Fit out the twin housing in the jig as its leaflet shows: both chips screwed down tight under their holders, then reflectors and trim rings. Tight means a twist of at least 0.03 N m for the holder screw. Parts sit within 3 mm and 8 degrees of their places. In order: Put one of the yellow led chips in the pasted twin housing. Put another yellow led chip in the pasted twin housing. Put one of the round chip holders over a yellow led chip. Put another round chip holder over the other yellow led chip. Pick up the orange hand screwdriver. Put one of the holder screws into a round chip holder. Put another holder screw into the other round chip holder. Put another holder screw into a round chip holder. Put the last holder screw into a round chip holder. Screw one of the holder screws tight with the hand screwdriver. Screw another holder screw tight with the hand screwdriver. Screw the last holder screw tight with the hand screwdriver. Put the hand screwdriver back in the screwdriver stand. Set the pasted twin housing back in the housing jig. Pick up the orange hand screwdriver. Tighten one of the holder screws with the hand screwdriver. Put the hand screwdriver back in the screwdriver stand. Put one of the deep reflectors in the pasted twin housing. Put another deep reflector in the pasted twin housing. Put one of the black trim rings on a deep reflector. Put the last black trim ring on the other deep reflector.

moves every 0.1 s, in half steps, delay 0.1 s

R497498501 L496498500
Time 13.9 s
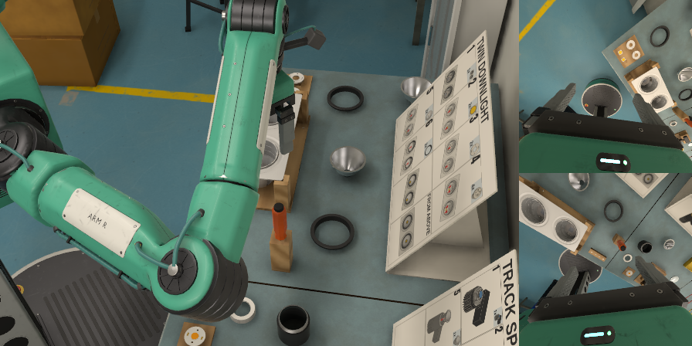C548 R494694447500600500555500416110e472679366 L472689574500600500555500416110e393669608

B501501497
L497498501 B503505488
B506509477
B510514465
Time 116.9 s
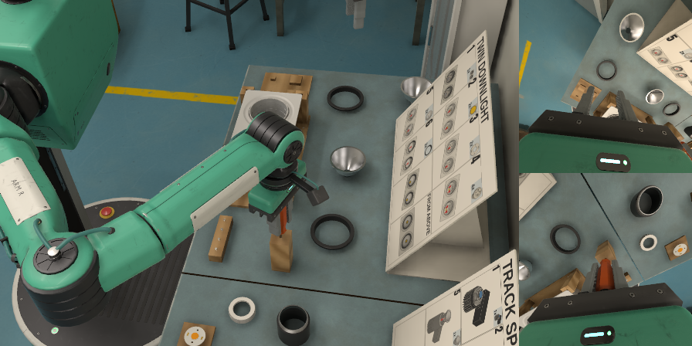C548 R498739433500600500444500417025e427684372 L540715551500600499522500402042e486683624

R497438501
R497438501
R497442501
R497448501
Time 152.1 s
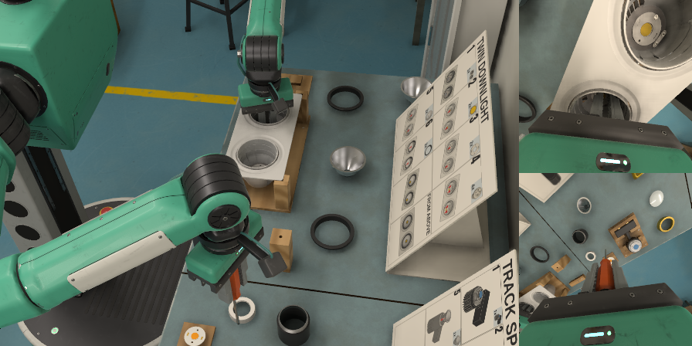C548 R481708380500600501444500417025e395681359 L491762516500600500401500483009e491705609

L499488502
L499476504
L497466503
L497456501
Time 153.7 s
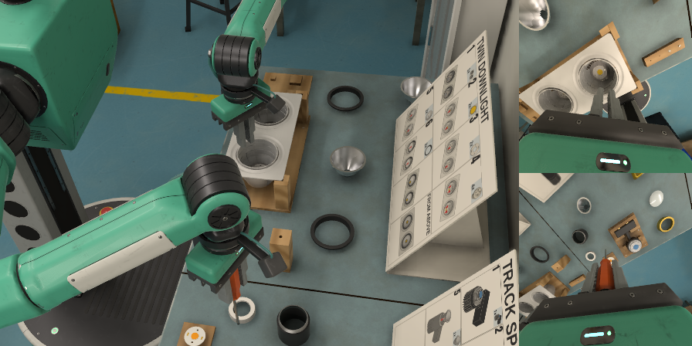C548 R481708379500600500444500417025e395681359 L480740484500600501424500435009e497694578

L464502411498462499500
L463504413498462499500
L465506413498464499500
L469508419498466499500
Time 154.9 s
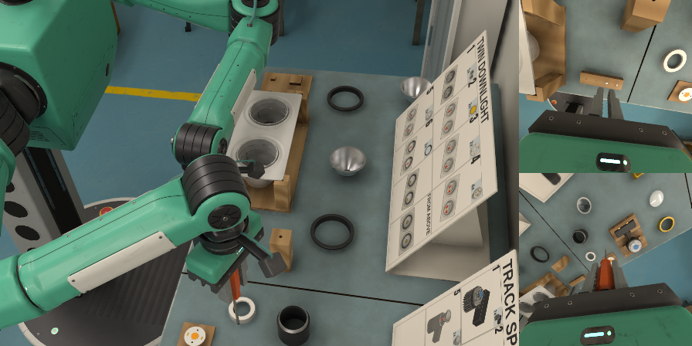C548 R481708380500600501444500417025e395680359 L466756445501600500484500401009e487700536

L497538501
L497520503
L497506503
hold
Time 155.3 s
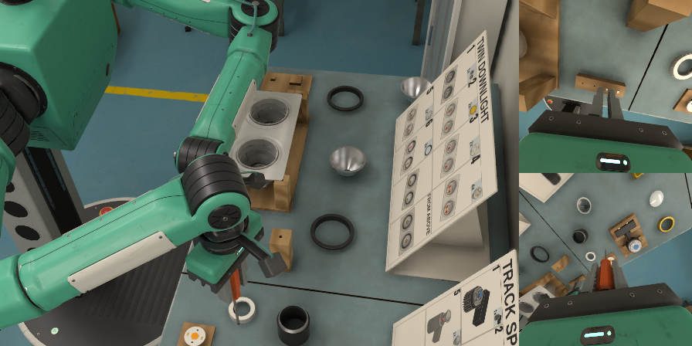C548 R481708379500600501444501417025e395680359 L466762445500600500487500401009e486704536

L499498502
hold
L500500500
L498504499
L497508501
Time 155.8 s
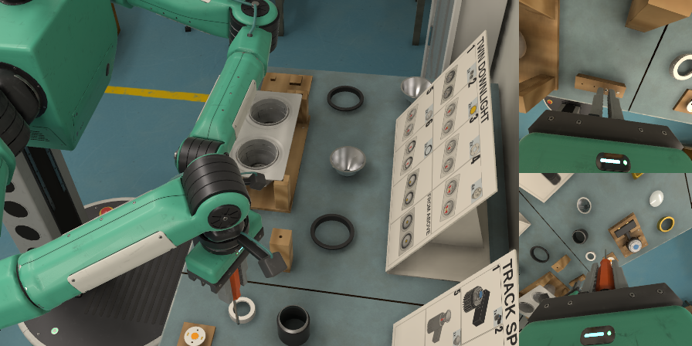C548 R481708380500600501444500417025e395680359 L466763445500600500487500401009e486704536

L497508501
L499506502
L499504502
hold
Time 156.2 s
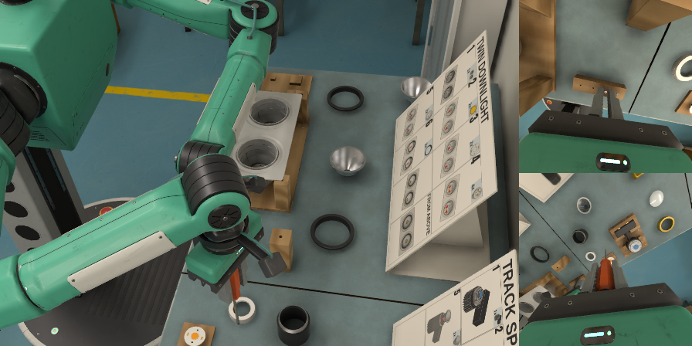C548 R481708380500600501444500417025e395680359 L466765445500600500487500401009e486705535

hold
hold
L499498502500500500497
hold
hold
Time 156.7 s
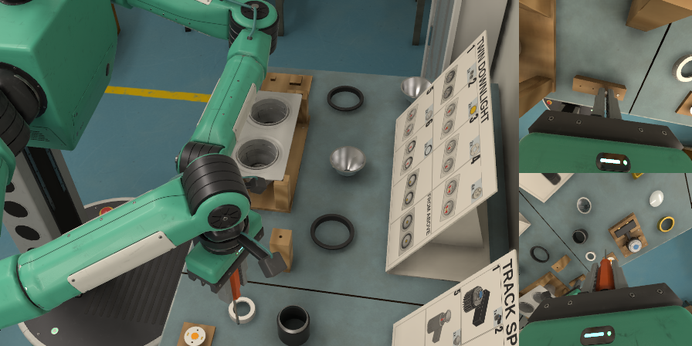C548 R481708380500600501444500417025e395680359 L466765445500600500487500401005e486706536

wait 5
L497496503
L497494503
L499490502
L499486502
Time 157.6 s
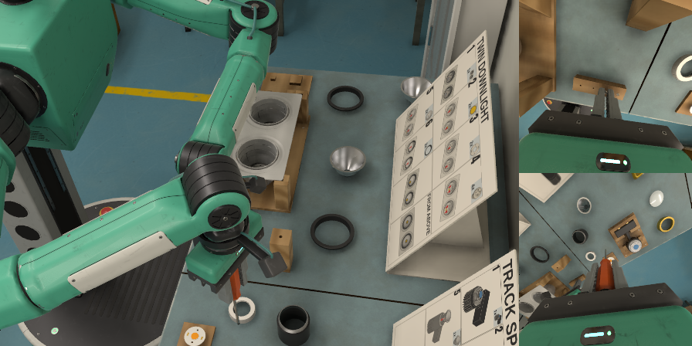C548 R481708380500600501444500417025e395680359 L466764445500600500487500401005e486705535

L499480502
L499476504
L499472504498494499500
L497466503499486502500
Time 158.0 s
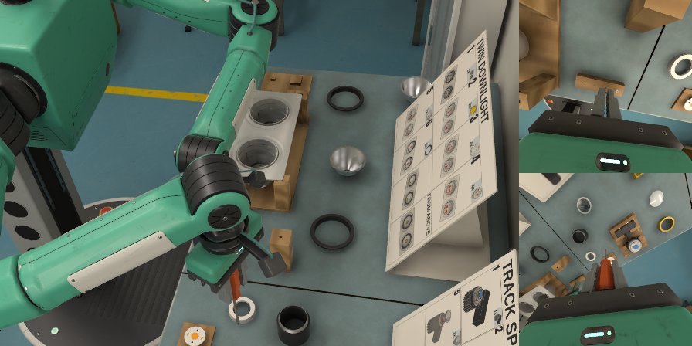C548 R481708380500600501444501417025e395680359 L466760445501600500488500401005e486703536

L499460504499480502500
L500458504500476500500
L503454508501472498500
L504454512500470500500
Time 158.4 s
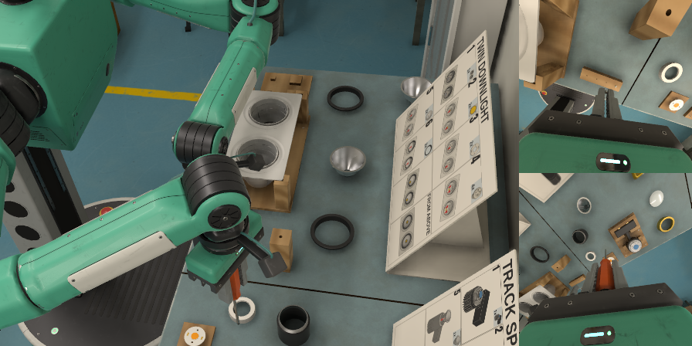C548 R481708380500600501444501417025e395680359 L466752445500600500503500400005e487700536

L508454523500468500500
L512458530500468500500
L513468537500466500500
L517478543500464500500
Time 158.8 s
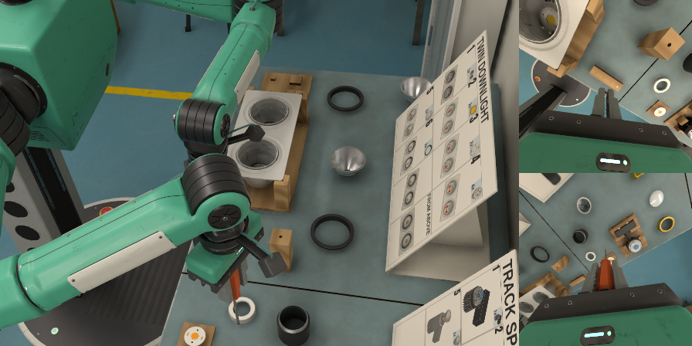C548 R481708380500600501444501417025e395680359 L468743450500600500526500404005e489695540

L519486550500464500500
L522488558500462500500
L524492561500462500500
L524494561500462500500
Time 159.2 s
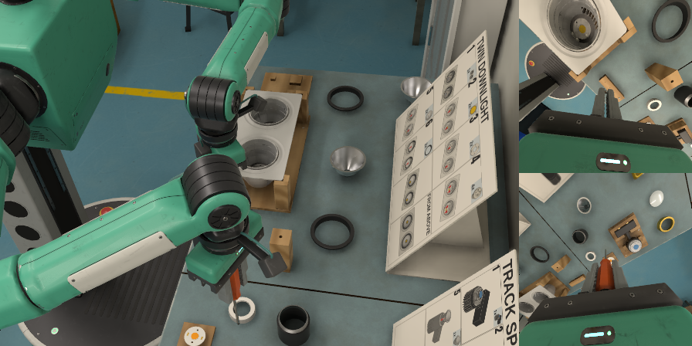C548 R481708380500600501444501417025e395680359 L473741461500600500552499415005e492694550

L524498561500462500500
L526500560500462500500
L525502561500462500500e509514559
L525504561500462500500
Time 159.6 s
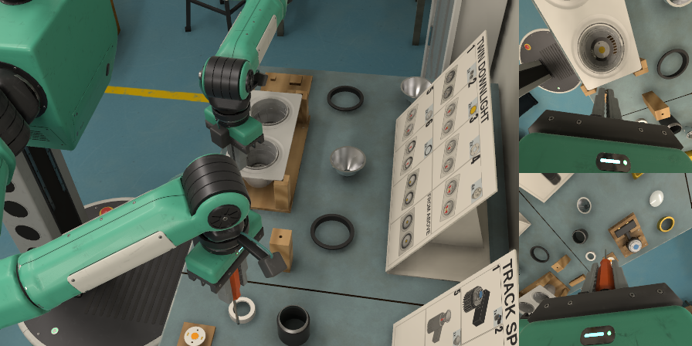C548 R481708380500600501444501417025e395680359 L479741473501600499574499432005e495694563

L523508556500464500500
L521512551500464500500
L517516543500466500500
L515522538500468500500
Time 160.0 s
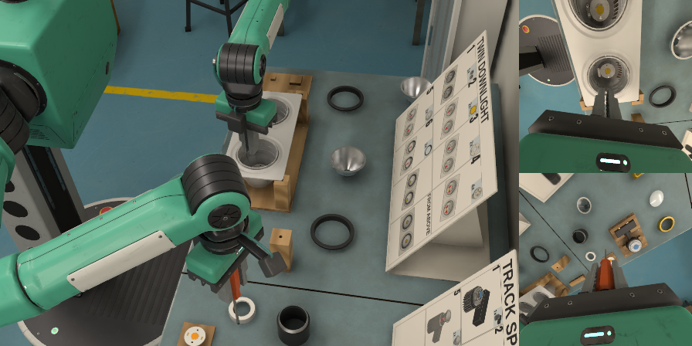C548 R481708380500600501444500417025e395680359 L484743484501600499589499455005e496697575

L513532533502468501500
L509540527502470501500
L504542517500476500500
L503538510498484499500
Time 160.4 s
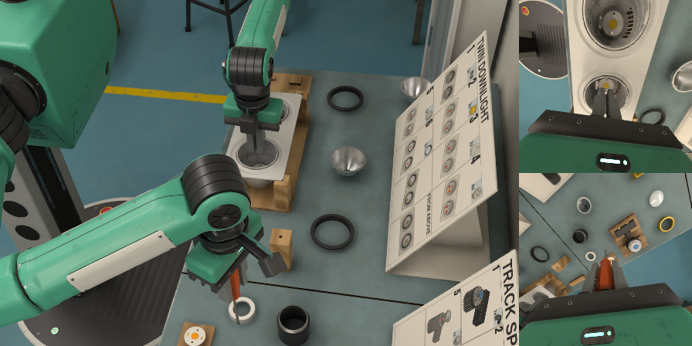C548 R481708380500600501444501417025e395680359 L486750490500600500597500476005e496701582

L500534504500492500500
L499532504
L497528501
L497524501498500499500
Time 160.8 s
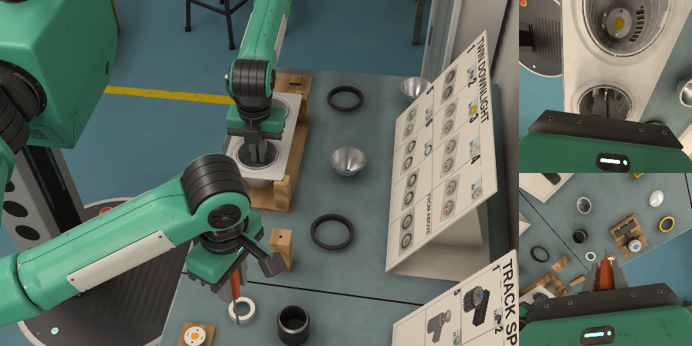C548 R481708380500600501444501417025e395680359 L487758491500600500598500481005e496705583

L497512501
L499504504
hold
hold
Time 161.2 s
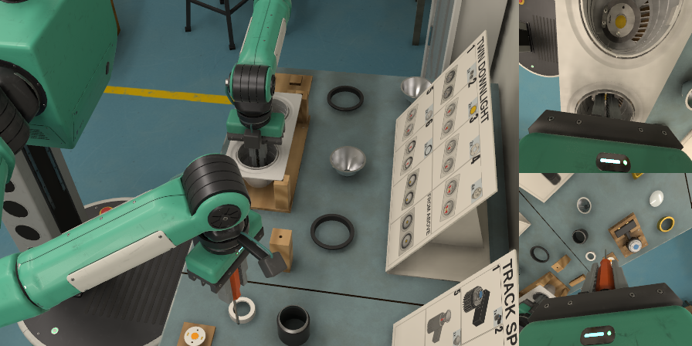C548 R481708380500600501444500417025e395680359 L487761491500600500598500481005e495707584

hold
L499498502
L500500500
hold
L499500502
L499500502
L499502502
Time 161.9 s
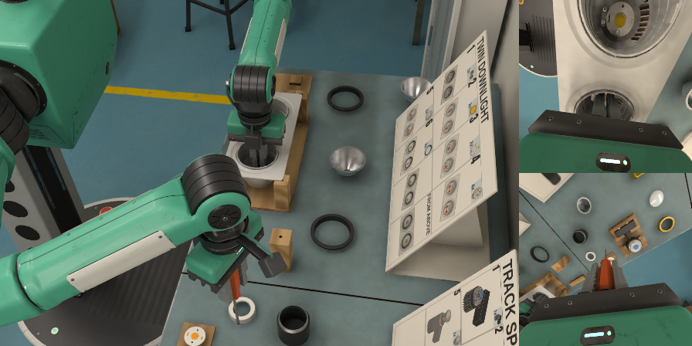C548 R481708380500600501444501417025e395680359 L487761491500600500598500481005e495708584

hold
L499500502
L499500502
hold
hold
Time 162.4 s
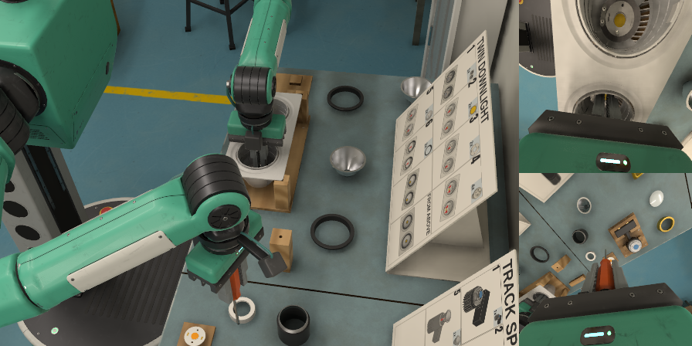C548 R481708380500600501444500417025e395680359 L487762491500600500598500481005e495708584

L497500503
hold
L499500502
L499500502
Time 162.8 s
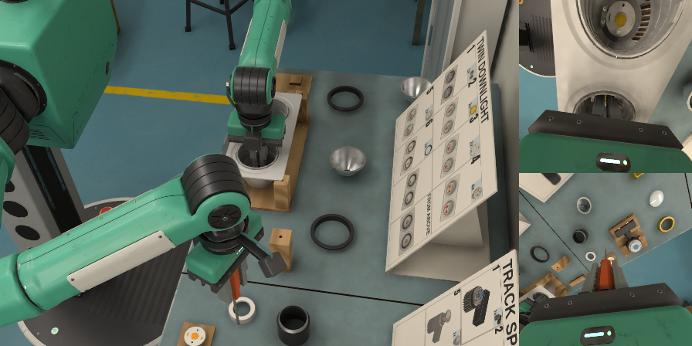C548 R481708380500600501444500417025e395680359 L487762491500600500598500481005e495708584

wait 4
L499500502
hold
hold
hold
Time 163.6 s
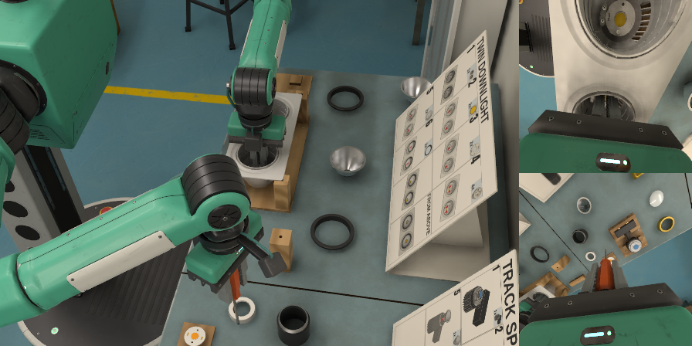C548 R481708380500600501444501417025e395680359 L487762491500600499598500481005e495708584

L499498502500500500504
hold
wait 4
L497492501500500500503
L499488502
